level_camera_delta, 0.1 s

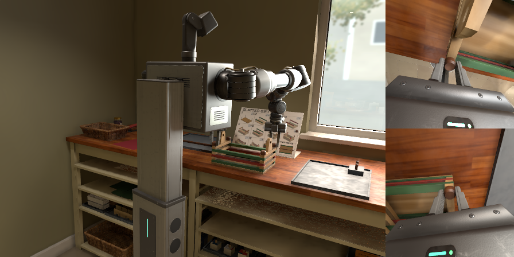R 462 393 1618, 0 100 0, 92 0 -40, 27. L 132 392 1615, 0 100 0, 87 0 -49, 27. Base. Camera 515, 1 19 98, 100 -3 0

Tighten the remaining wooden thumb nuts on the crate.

R500500500501567500473 L501501500500566500473 B500500500
